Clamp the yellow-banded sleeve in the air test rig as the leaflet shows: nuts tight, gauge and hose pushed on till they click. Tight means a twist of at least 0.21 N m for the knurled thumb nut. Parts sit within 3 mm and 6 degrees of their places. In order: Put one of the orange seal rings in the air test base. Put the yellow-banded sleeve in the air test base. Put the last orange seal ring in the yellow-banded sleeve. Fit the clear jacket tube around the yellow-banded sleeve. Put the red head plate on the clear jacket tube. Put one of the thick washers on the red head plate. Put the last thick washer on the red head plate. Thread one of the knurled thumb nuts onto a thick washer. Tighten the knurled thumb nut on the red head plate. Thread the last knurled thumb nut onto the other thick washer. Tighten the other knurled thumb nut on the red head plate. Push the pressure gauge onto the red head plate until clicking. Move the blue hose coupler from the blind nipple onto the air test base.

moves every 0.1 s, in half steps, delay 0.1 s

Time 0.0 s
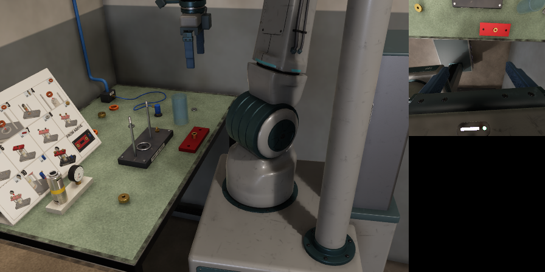C530 R488586504501600500520500598110e542500440

hold
B495500500
B482500500
B465500500
B452500500
B446500500
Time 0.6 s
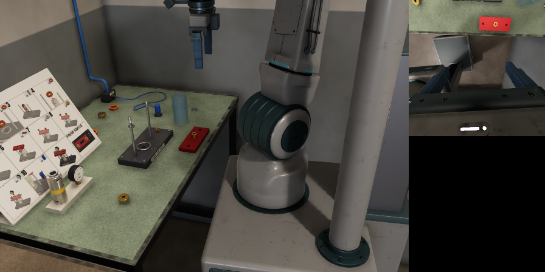C530 R497586502501600500520500598110e549500439

B448500500
B456500500
B472500500
B489500499
B499500494
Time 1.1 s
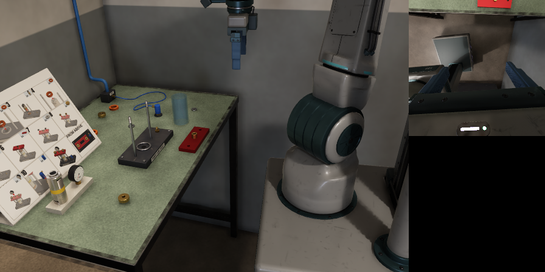C530 R519586498500600500520500598110e571500434

B502500487
B501500477
B500500468
B500500460
R502500501 B500500453
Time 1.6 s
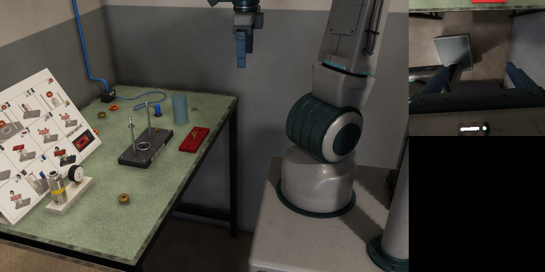C530 R523586501501600500527500596110e573500434

B500500447
B500500440
B500500434
B500500428
B500500424
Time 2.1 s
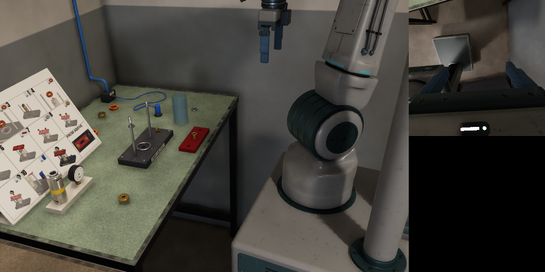C530 R543586508501600499546500589110e578500432

R502500501 B500500419
B500500415
B500500412
B500500410
B500500409
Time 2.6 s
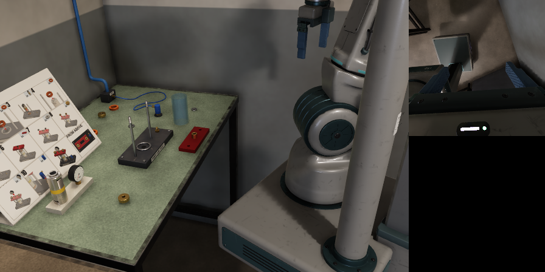C530 R573586511500600499569500572110e584501428

B500500408
B500500408
B500500409
B500500412
B500500415
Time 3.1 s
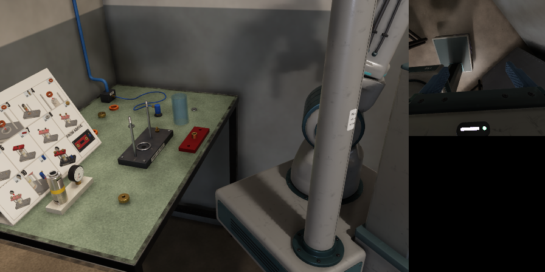C530 R605586503500600499588500547110e590501422

B500500418
B500500422
B500500428
B500500434
B500500440
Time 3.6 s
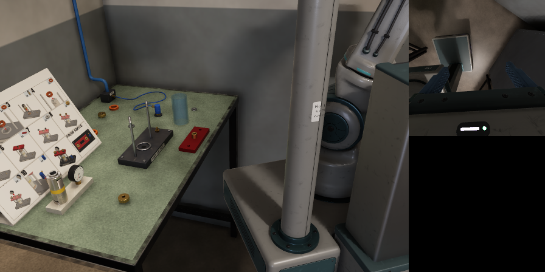C530 R629586490500600499598500522110e593501415

B500500446
B500500453
R497500501 B500500461
B500500469
B500500478
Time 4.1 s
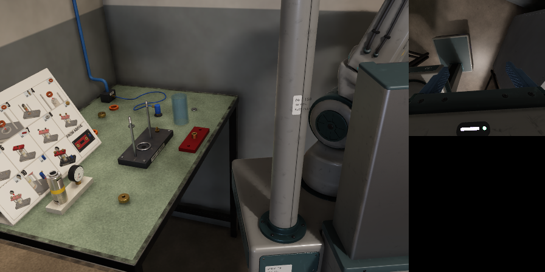C530 R642586478500600499600500505110e594501410

B500500486
hold
B502500503
B505500512
R499500502 B508500522
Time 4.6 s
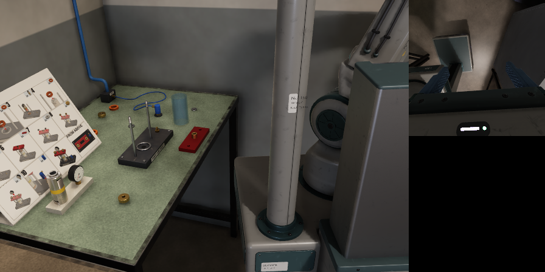C530 R644586476500600499600500502110e594500409

R499500504 B512500532
B515500540
B519501548
R499500502 B522501556
B525501562
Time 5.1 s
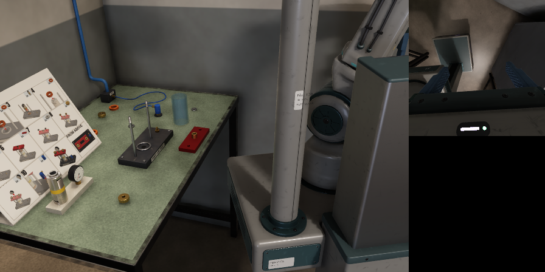C530 R634586493500600499599500514110e593500418

B527502567
B529502574
R497500501 B531502580
B533503582
B534503586
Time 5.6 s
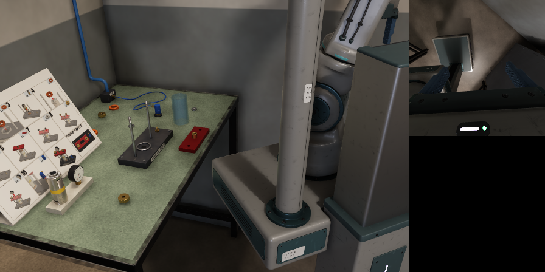C530 R609586521500600499592500538110e588500438

B535503589
B536503589
B536503590
B536503589
B535503587
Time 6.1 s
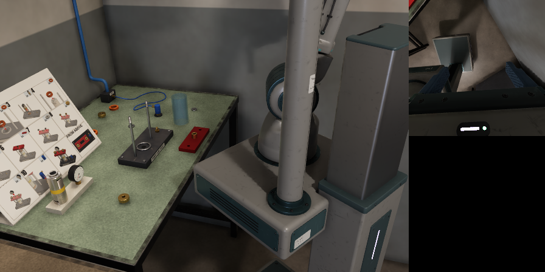C530 R569586546500600499576500565110e575500461

B534503585
B532503582
B531503577
B529503571
B527502565
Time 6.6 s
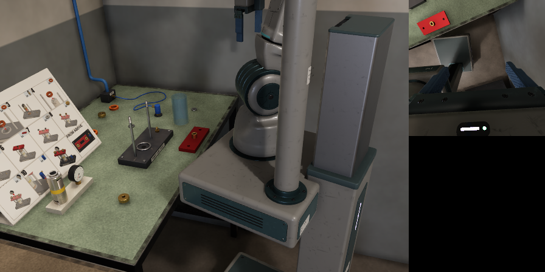C530 R526586557501600499554500584110e556500477

B524502559
B522502553
R502500501 B519502547
B515501537
B511501528
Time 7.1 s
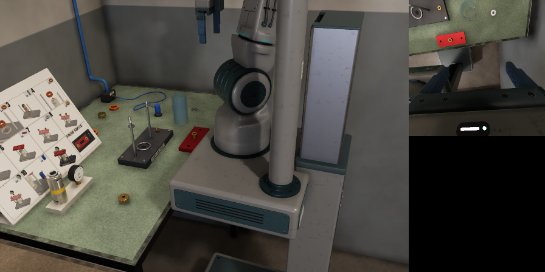C530 R497587558501600499537500593110e541500486

R503498499 B508501520
B505501514
R502500501
hold
hold
